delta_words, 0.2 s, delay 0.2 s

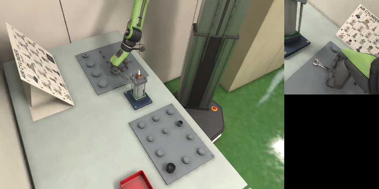R -92 874 878, 3 100 2, -81 3 -58, 12, tips 18 28 106, 18 66 108, 6 44 74, -10 40 66. Base. Camera 881, 2 77 64, 100 -3 0

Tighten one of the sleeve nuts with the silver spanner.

R down 8 near 1 tipaway 0 open 1t500500500i500500500m500500500r500500500 B500500500
